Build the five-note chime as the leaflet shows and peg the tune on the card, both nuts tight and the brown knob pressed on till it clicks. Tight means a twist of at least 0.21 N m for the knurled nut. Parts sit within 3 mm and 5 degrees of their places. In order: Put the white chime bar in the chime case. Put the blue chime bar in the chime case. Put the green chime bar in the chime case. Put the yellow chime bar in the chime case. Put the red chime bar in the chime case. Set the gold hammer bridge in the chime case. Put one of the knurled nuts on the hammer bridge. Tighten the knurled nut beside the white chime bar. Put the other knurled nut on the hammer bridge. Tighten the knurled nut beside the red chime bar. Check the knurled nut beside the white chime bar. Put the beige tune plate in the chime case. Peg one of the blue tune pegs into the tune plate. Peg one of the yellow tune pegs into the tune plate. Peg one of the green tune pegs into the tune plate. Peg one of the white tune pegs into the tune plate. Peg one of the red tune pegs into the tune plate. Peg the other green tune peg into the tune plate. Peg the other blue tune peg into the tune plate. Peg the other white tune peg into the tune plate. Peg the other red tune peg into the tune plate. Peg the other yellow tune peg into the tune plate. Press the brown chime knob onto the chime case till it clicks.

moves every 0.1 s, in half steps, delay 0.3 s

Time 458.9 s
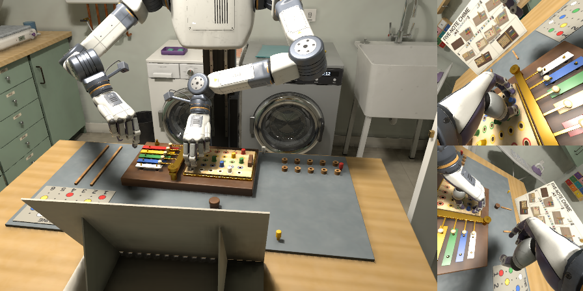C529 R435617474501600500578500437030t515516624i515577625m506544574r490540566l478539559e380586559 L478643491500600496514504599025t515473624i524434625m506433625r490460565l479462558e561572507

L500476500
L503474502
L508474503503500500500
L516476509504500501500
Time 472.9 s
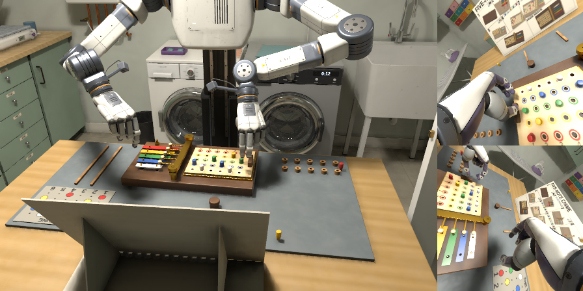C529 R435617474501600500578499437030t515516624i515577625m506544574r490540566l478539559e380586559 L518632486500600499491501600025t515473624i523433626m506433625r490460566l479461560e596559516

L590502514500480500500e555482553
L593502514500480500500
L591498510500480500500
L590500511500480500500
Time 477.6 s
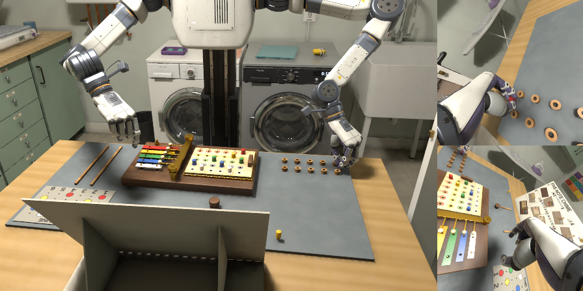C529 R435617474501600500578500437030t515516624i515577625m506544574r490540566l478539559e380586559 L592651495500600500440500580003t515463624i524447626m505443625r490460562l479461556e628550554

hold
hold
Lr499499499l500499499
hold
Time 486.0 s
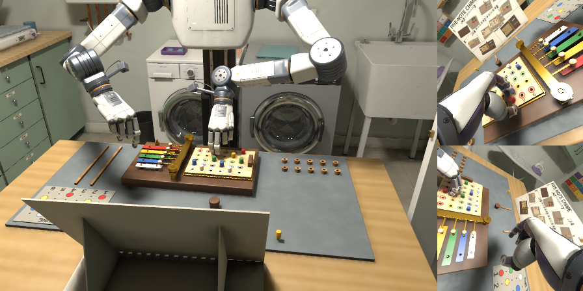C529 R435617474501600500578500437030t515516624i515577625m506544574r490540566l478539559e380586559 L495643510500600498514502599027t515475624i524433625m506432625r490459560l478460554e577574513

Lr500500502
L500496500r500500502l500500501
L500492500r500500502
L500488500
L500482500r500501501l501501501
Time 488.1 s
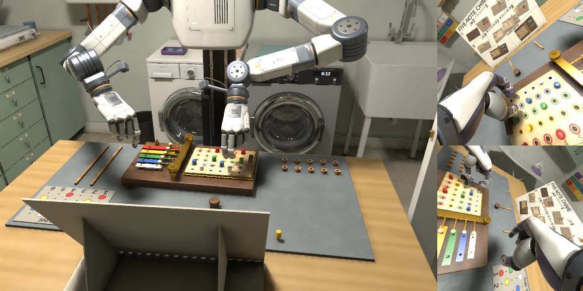C529 R435617474501600500578500437030t515516624i515577625m506544574r490540566l478539559e379586559 L506632483500600500514500599025t515473624i524433625m506434625r490460566l479461560e590559513

L533502421
L533502421
L532500422e495486494
L532500422
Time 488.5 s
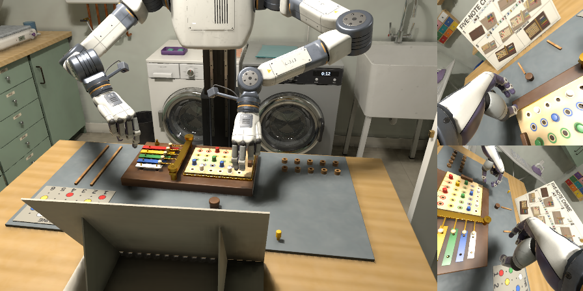C529 R435617474501600500578500437030t515516624i515577625m506544574r490540566l478539559e380586559 L513633467500600500514500599025t515473624i524433625m506434625r490460566l479461560e593556513

L532500422
L534502424
L537500423
L536502420
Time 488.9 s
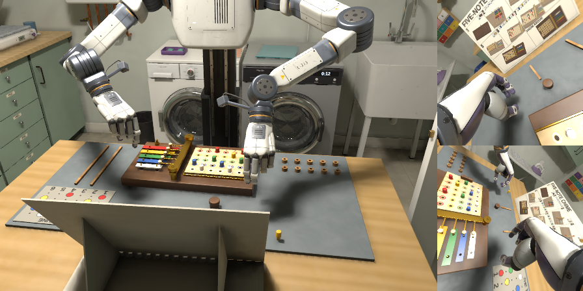C529 R435617474501600500578500437030t515516624i515577625m506544574r490540566l478539559e380586559 L520633451500600500514500599025t515473624i524433625m506434625r490460566l479461560e592554512

L533502421e473496483
L528504425e465498480
L524520431
L520538443
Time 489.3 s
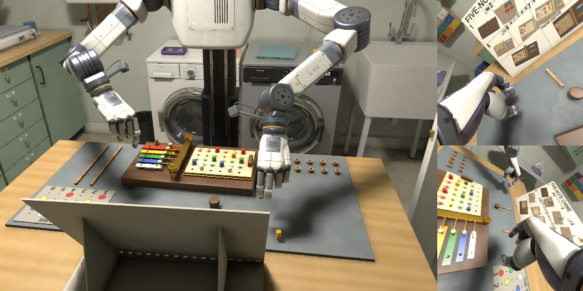C529 R435617474501600500578500437030t515516624i515577625m506544574r490540566l478539559e380586559 L527633435500600500514500599025t515473624i524433625m506434625r490460566l479461560e589553510

L515556464
L510560482
L503554495
L501540498
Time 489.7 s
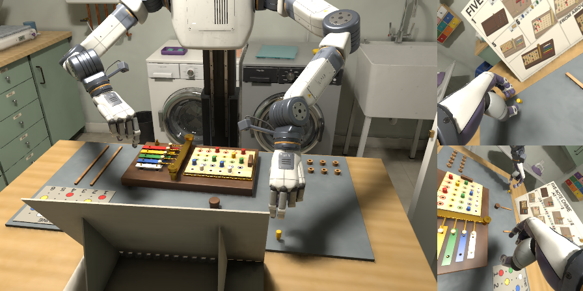C529 R435617474501600500578500437030t515516624i515577625m506544574r490540566l478539559e379586559 L532637421500600500514500599025t515473624i524433625m506434625r490460566l479461560e581556507

L500528500
L499520502
L500510500
hold
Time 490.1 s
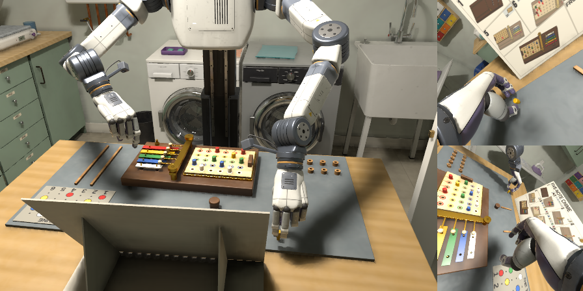C529 R435617474501600500578500437030t515516624i515577625m506544574r490540566l478539559e379586559 L533647419500600500514500599025t515473624i524433625m506434625r490460566l479461560e575562507

L502502501
hold
hold
hold
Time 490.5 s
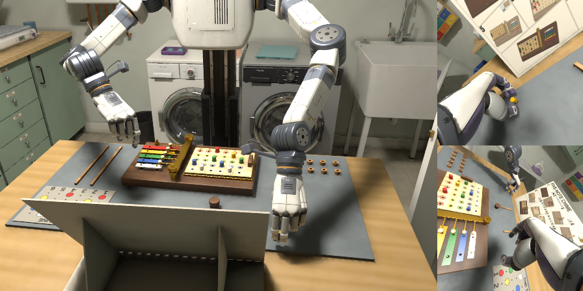C529 R435617474501600500578500437030t515516624i515577625m506544574r490540566l478539559e379586559 L533650419500600500514500599025t515473624i524433625m506434625r490460566l479461560e574564507

L500502500
L499502502
hold
L499502502
L500502500
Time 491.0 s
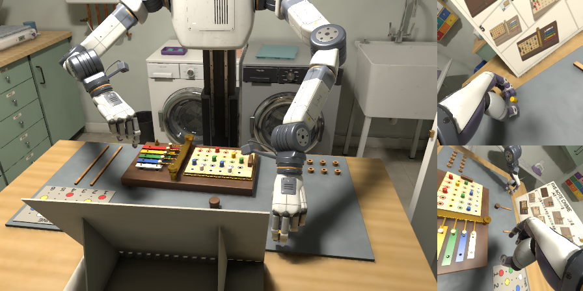C529 R435617474501600500578500437030t515516624i515577625m506544574r490540566l478539559e379586559 L533650419500600500514500599025t515473624i524433625m506434625r490460566l479461560e574564507

hold
hold
hold
Lt500495500i500505500m500505500
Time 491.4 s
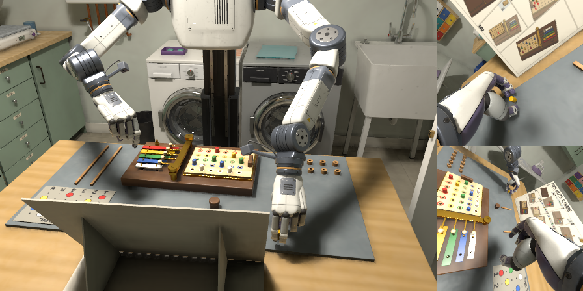C529 R435617474501600500578500437030t515516624i515577625m506544574r490540566l478539559e379586559 L533651419500600500514500599025t515473624i524433625m506434625r490460566l479461560e574564507

hold
Li500505500m500505500
Lt500496500i500505500m500506500
Lt500496500i500505500m500505500
Lt500496500i500505500m500506500
Lt500496500i500505500m500506500
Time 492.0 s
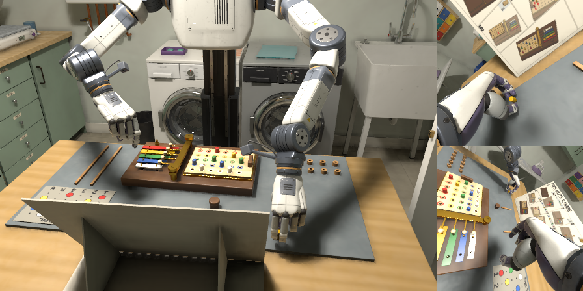C529 R435617474501600500578500437030t515516624i515577625m506544574r490540566l478539559e379586559 L533651419500600500514500599015t515469624i524438625m506438625r490460566l479461560e574564507

Lt500501500i500506500m500506500
Lt500496499i499502499m500501499
Lt501491497i499502498m500502497r500500498l500499498
Lt501485495i499503498m500503497r500500497l500500497
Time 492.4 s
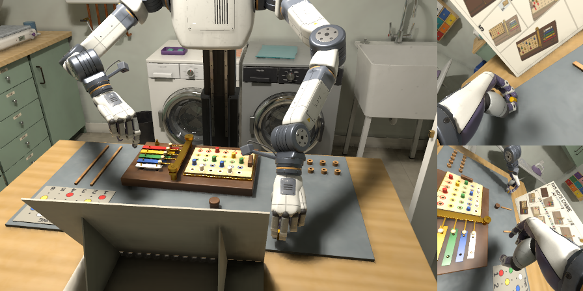C529 R435617474501600500578500437030t515516624i515577625m506544574r490540566l478539559e379586559 L533651419500600500514500599007t515466625i524443626m506444626r490460566l479461560e574564507

Lt501487496
Lt501489497i499506498m499505498r500500497l501500497
Lt501490497m499506497r500500497
Ll501499498
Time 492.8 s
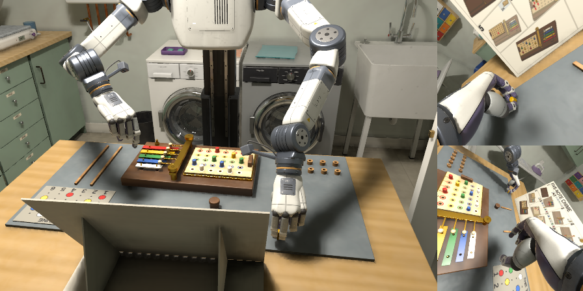C529 R435617474501600500578500437030t515516624i515577625m506544574r490540566l478539559e379586559 L533651419500600500514500599005t515464624i524444625m506445625r490460564l479461558e574564507

Lr500500497l500500498
hold
Li498507498m500505498r500499497l500500498
hold
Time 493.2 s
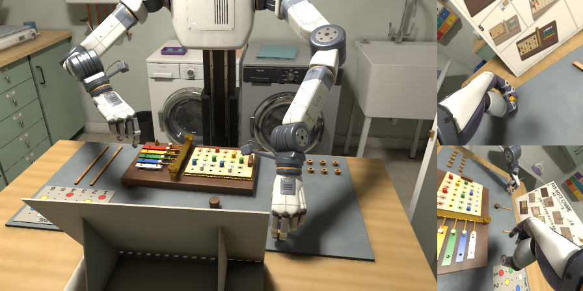C529 R435617474501600500578500437030t515516624i515577625m506544574r490540566l478539559e379586559 L533651419500600500514500599004t515463624i525444626m506446625r490460561l480461555e574564507

hold
L500498500i498507497r499499499l500499499
L500494500
L500488500
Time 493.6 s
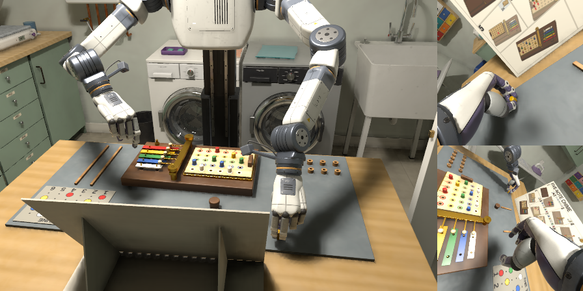C529 R435617474501600500578500437030t515516624i515577625m506544574r490540566l478539559e379586559 L533651419500600500514500599004t515463624i524444626m506446625r491459558l479460553e574564507

L500480500t500492498i498506498m500503499r500499499l500499499e507482497
L500472500t500494498i499505498
L500464500r500499499
L500466503i499505498
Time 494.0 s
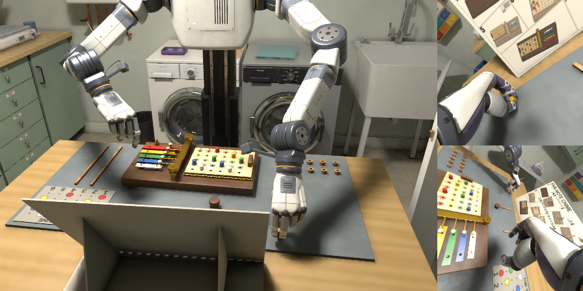C529 R435617474501600500578500437030t515516624i515577625m506544574r490540566l478539559e379586559 L533649419500600500514500599004t515463624i524444625m506446625r490458557l479459552e575564507

L500466503m500502499
L500462503
L495452507
L487446518
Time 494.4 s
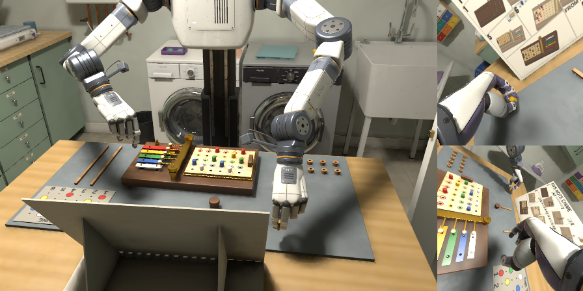C529 R435617474501600500578500437030t515516624i515577625m506544574r490540566l478539559e380586559 L533643420500600500514500599004t515464624i524444625m506446625r490458556l478459551e577560507

L478448536e531464505
L468466553e528472505
L460486565t501492497m500503498e521484508
L458500568t501490497i498506498m500504498
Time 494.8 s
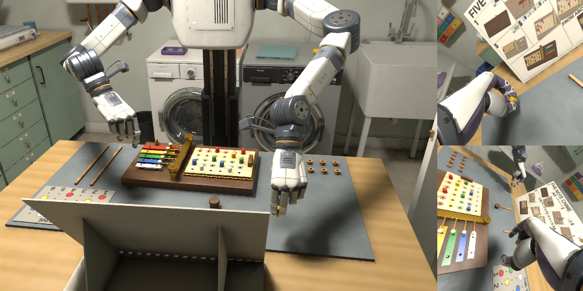C529 R435617474501600500578500437030t515516624i515577625m506544574r490540566l478539559e380586559 L532633422500600500514500599004t515464624i524444625m506445625r490457556l478459551e582555507

L455500564
L457502565t501490497i498507498
L457500565
L459500566
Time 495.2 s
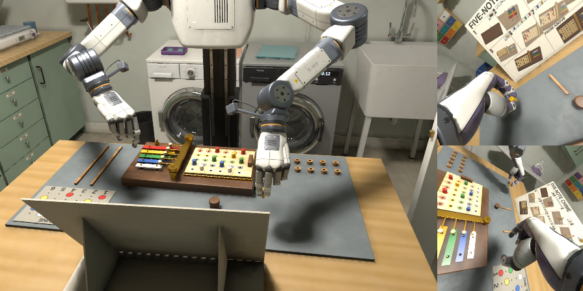C529 R435617474501600500578499437030t515516624i515577625m506544574r490540566l478539559e380585559 L524630435500600499514501599004t515464624i524444625m506446625r490457556l478459551e587551509

L459502566e498502499
L459502569
L459502569
L459500569
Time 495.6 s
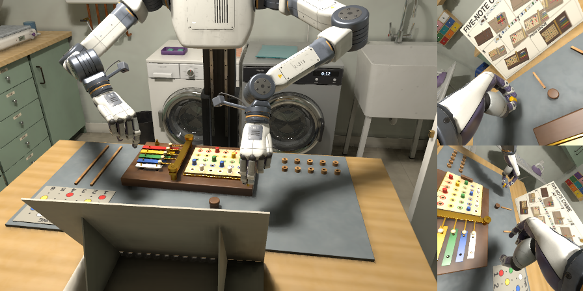C529 R435617474501600500578500437030t515516624i515577625m506544574r490540566l478539559e380585559 L516630446500600499514501599004t515464624i524444626m506446625r490457556l478459551e588552510

L459502569
L458502568e480510493
L457504565e475510490
L456504567e471512489
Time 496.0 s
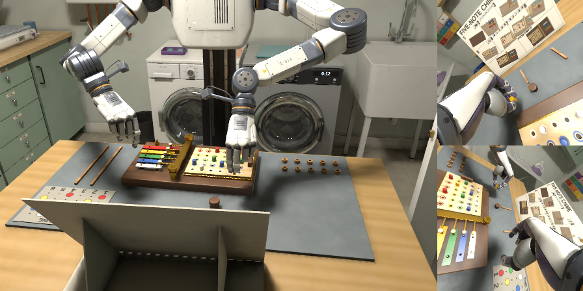C529 R435617474501600500578500437030t515516624i515577625m506544574r490540566l478539559e380586559 L507630462500600499514501599004t515464624i524444626m506446625r490457556l478459551e587554510

L459504566e470516491
L459500566
L460502565
L458500568
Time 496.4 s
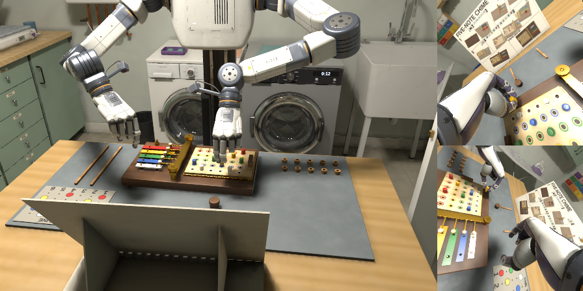C529 R435617474501600500578500437030t515516624i515577625m506544574r490540566l478539559e380586559 L500631474500600499514501599004t515464624i524444626m506446625r490457556l478459551e583557508

L458500568
L456502567e452518491
L460506565
L466518556
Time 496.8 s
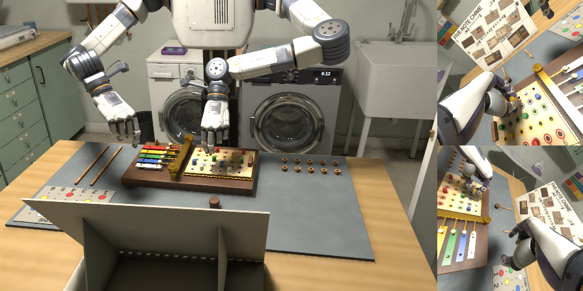C529 R435617474501600500578500437030t515516624i515577625m506544574r490540566l478539559e380586559 L491631487500600500514500599004t515464624i524444626m506446625r490457556l478459551e576561507

L475528546
L484532530
L489528519
L493522510
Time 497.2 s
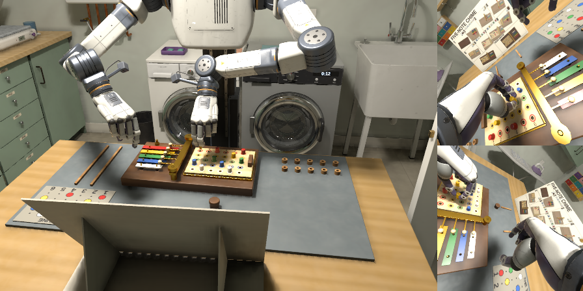C529 R435617474501600500578500437030t515516624i515577625m506544574r490540566l478539559e380586559 L483632500500600500514501599004t515464624i524444626m506446625r490457556l478459551e567565506

L495516507
L498508503
L499504502
hold
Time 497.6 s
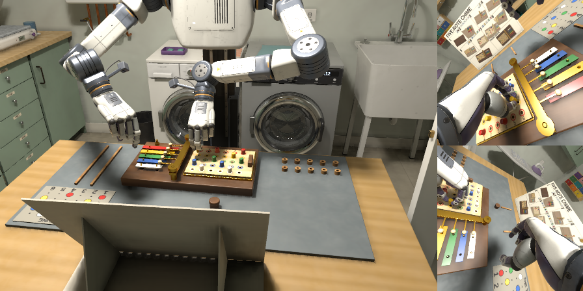C529 R435617474501600500578500437030t515516624i515577625m506544574r490540566l478539559e380586559 L481638504500600500514500599004t515464624i524444626m506446625r490457556l478459551e563570507

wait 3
L503500500497500500500
L504502501493500503500e500498497
L504504501492500501500
L503504500493500503500
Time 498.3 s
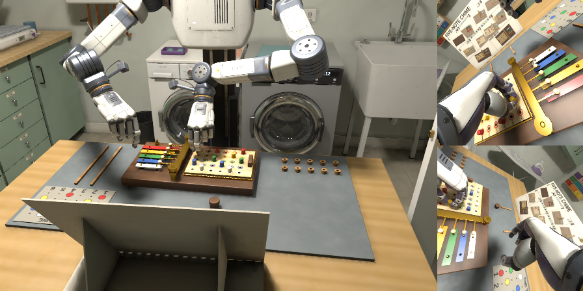C529 R435617474501600500578500437030t515516624i515577625m506544574r490540566l478539559e380586559 L480639505500600500514500599004t515464624i524444626m506446625r490457556l478459551e562571507

L500504500497500500500
L500506500
L500504500
L500504500
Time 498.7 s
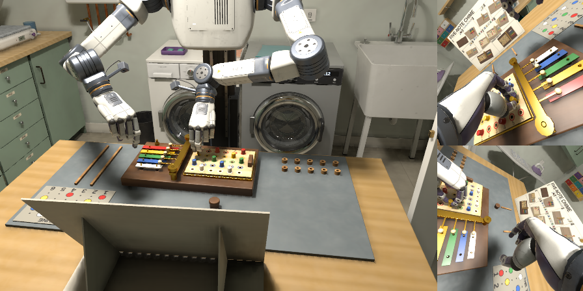C529 R435617474501600500578500437030t515516624i515577625m506544574r490540566l478539559e379586559 L481639505499600495514505599004t515464624i524444626m506446625r490457556l478459551e562571507

L500504500
L500504500
L500506500
L500506500
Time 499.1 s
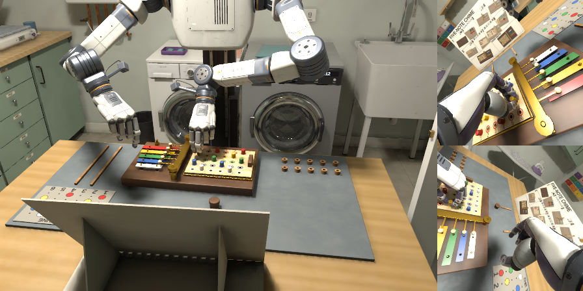C529 R435617474501600500578500437030t515516624i515577625m506544574r490540566l478539559e379586559 L481640505499600495514505599004t515464624i524444626m506446625r490457556l478459551e562572507

L500508500
L500506500
L500506500i499508497m500503499
L500504500
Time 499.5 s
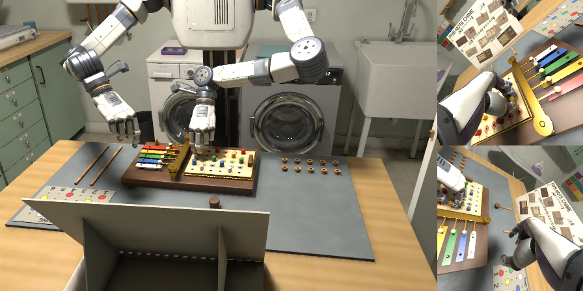C529 R435617474501600500578500437030t515516624i515577625m506544574r490540566l478539559e379586559 L481642505499600495514505599004t515464624i524444626m506446625r490457556l478459551e562572508

L500504500
L500504500
hold
Lt501494499i498505498m500502499
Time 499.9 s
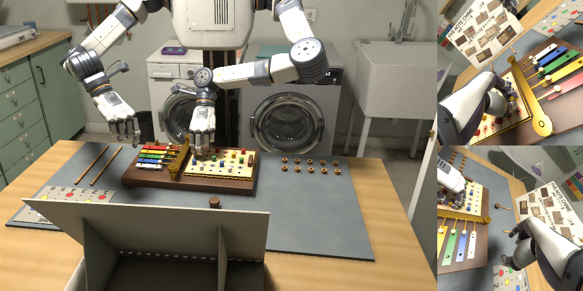C529 R435617474501600500578500437030t515516624i515577625m506544574r490540566l478539559e379586559 L481643505499600495514505599004t515464624i524444626m506445625r490457556l478459551e562573508

hold
hold
Rt500500501i500501501m500500501
Rt499494502i501508502m499501512
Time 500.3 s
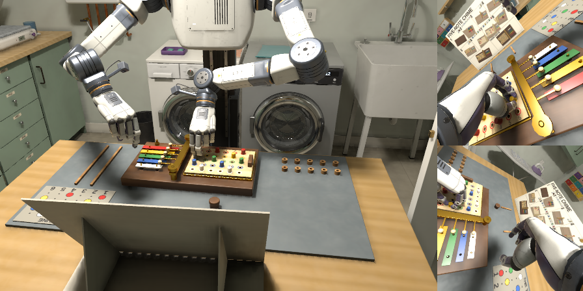C529 R435617474501600500578500437030t515516624i515577625m506544574r490540566l478539559e379586559 L481643505499600495514505599004t515464624i524444625m506445625r490457556l478459551e562573508

Rt499484501i504518501m498509532
Rt500478499i506520499m499538546
Rt501479497i506517498m501559537
Ri505510498m502544519
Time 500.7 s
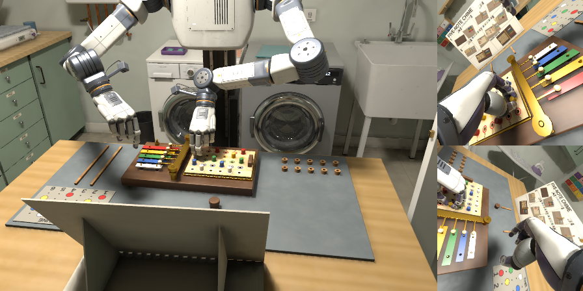C529 R435617474501600500578500437033t515514625i515580626m506543577r490540566l478539559e379586559 L481643505499600495514505599004t515464624i524444625m506445625r490457556l478459551e562573508

Rt500493499i503506499m502525502
Rm500511499
Rm500508499
Rt500512502i500487501m500489500 Lt501496499i499504499m500501500
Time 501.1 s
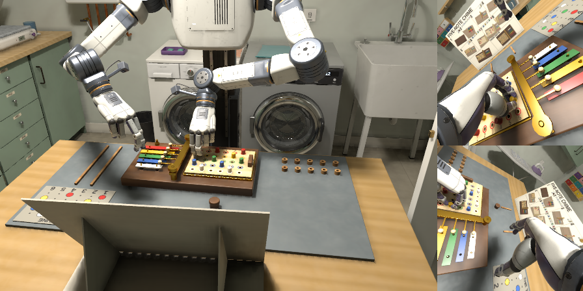C529 R435617474501600500578500437094t515490623i522603625m506595626r490540566l478539559e379586559 L481643505499600495514505599004t515464624i524444625m506445625r490457556l478459551e562573508

Rt500516501i500485501m500488500 Lt500499500i500501500m500501500
Rt500515501i500487500m500488500 Lt500502500i500498500m500498500
Rt500510500i500490500m500488500 Lt500504500i500496500m500496500
Rt500512500i500488500m500488500 Lt500508500i500492500m500490500r500501501l500501501
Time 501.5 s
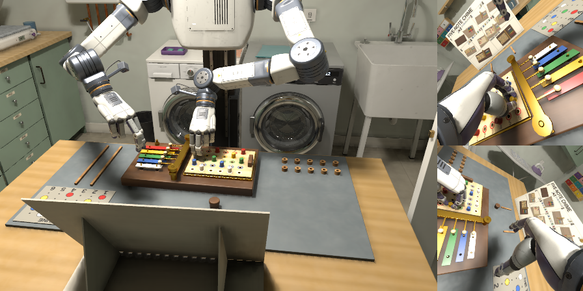C529 R435617474501600500578500437096t515490624i524602625m506603625r490540566l478539559e379586559 L481643505499600495514505599005t515464624i524444626m506445626r490457556l478459551e562573508

Rt500512500i500489500m500488500 Lt500511500i500490499m500488499r500503503l501502503
Rt500506500i500499500m500499500 Lt500511500i500494500m500493500r500502506l500502505
Rt500499500i500498500m500498500 Lt500509500
Rt500502500i500497500m500497500 Lt500506500r500500503
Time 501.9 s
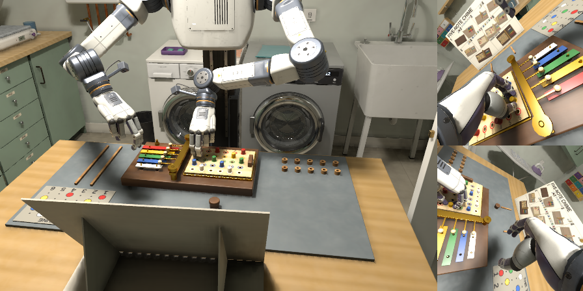C529 R435617474501600500578500437062t515508625i523584626m506585625r490540566l478539559e379586559 L481643505499600495514505599012t515467624i524439626m506440626r490458556l478459551e562573508

Rt501515498i499490499m500490498r500501498l501500498 Lt500499501m500501500r500500502l501500502
Rt500502500i500499500m500499500r499500500l501500500 Lr500500502
Rt500499500m500501500r500500501 Lt501496501r500500502
Rr500500501l500500501 Lt501496500r500500502l500500502
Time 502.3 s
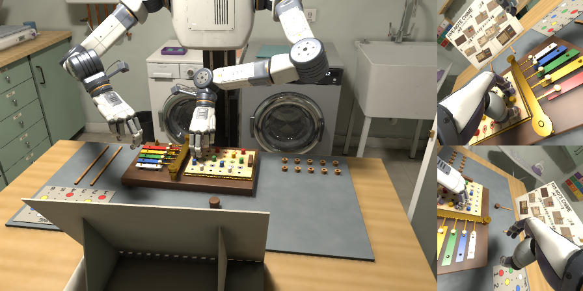C529 R435617474501600500578500437048t515515625i523578626m506578625r490540566l478539559e379586559 L481643505499600495514505599029t515477624i524433626m506433626r490460562l478461556e562573508

Lr500500502
Lt501496499r500500502l500500502
L501498498
L501492498
L498486499
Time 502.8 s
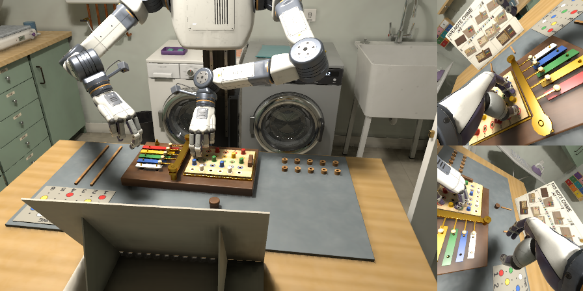C529 R435617474501600500578500437046t515517624i523578626m506578625r490540566l479539559e379586559 L481643505499600495514505599026t515474625i524433626m506434626r490460565l479461559e562573508

L498480499t500501500
L498472499
L501468498
L507470497e507476493
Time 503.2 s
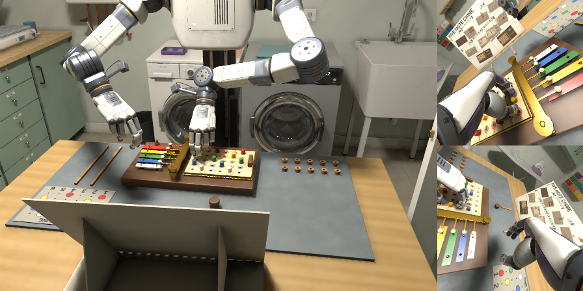C529 R435617474501600500578500437046t515517624i523578626m506578625r490540566l479539559e379586559 L481642505499600495514505599023t515471624i524433626m506434626r490460566l479461560e562573508

R504500498 L516470499503500500500
R513502495 L524462497507500497500
R524506490 L538458495508500499500
R536508484 L560460488506500499500
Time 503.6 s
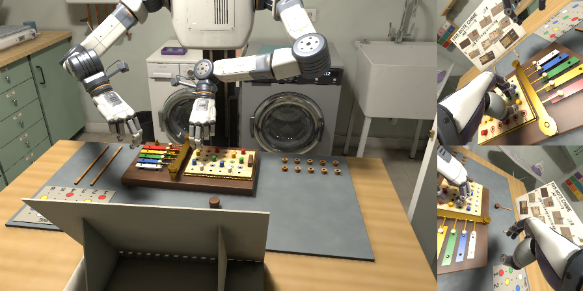C529 R435617474501600500578500437046t515517624i523578626m506578625r490540566l479539559e379586559 L482636504499600495514505599024t515472624i524433626m506434626r490460566l479461560e563570507

R548510480 L577470483503500500500e584460512
R562512475 L587478480e591460520
R568514472 L587484480e593462528
R571516469 L584486481e591466537
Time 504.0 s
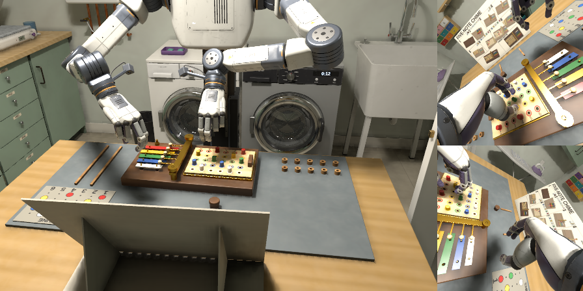C529 R440618472501600500578499437046t515517624i523578626m506578625r490540566l479539559e382587556 L491627503500600499514501599024t515472624i524433626m506434626r490460566l479461560e572564507

R571516469 L584486481
R569516470 L585486479501500498500
R568516472 L587488480
R568514472 L585488479e580466561
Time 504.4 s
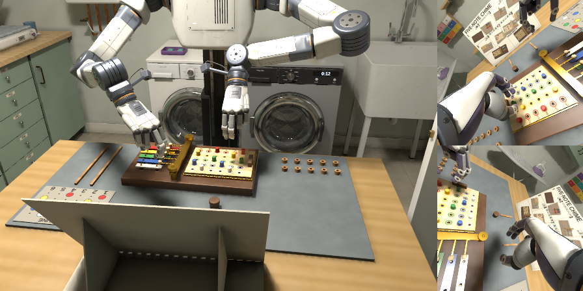C529 R454621466501600500578500437046t515517624i523578626m506578625r490540566l479539559e391589549 L508624499500600499514501599024t515472624i524433626m506434626r490460566l479461560e590556512

R570514473 L588488479e578464567
R568514472 L585486479e571466569
R568514472 L587486480e567472576
R569516470 L585484479e558474577
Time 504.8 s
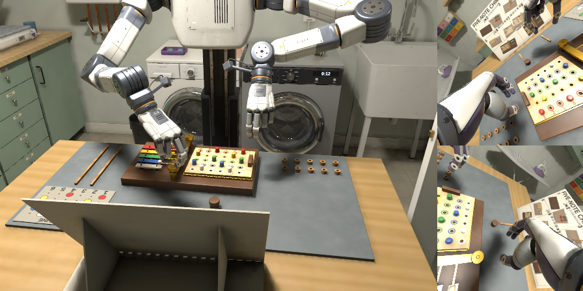C529 R468624460501600500578500437046t515517624i523578626m506578625r490540566l479539559e402590541 L526621495500600500514500599024t515472624i524433626m506434626r490460566l479461560e608550523

R567524474 L584486478e549478576
R561538479 L577488481e540482569
R550552484 L564492486e532486556
R541566490 L548494490
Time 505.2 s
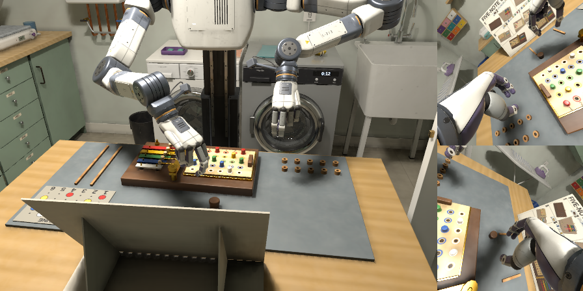C529 R482627454501600500578500437046t515517624i523578626m506578625r490540566l479539559e414591535 L543618490500600500514500599024t515472624i524433626m506434626r490460566l479461560e621544538

R532568493 L536494491
R521562495 L526494494
R513556499 L517498497
R504544501 L508498499
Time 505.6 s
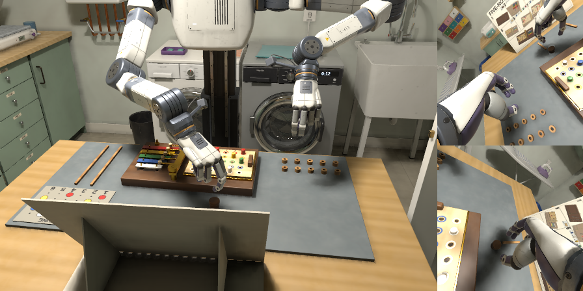C529 R492638452500600501578500437046t515517624i523578626m506578625r490540566l479539559e425591532 L555617488500600500514500599024t515472624i524433626m506434626r490460566l479461560e627541549

R503534502 L503500500
R500522500
R502514501
R500506500
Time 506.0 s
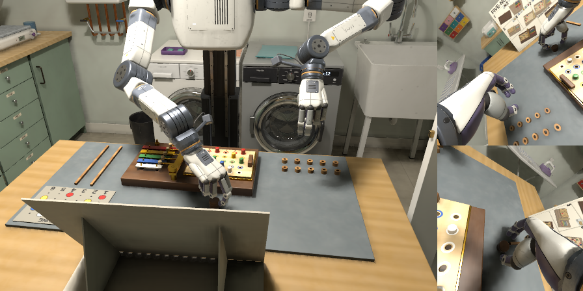C529 R494648451501600500578500437046t515517624i523578626m506578625r490540566l479539559e430593533 L558616487500600500514500599024t515472624i524433626m506434626r490460566l479461560e629540553

hold
hold
R499500502
hold
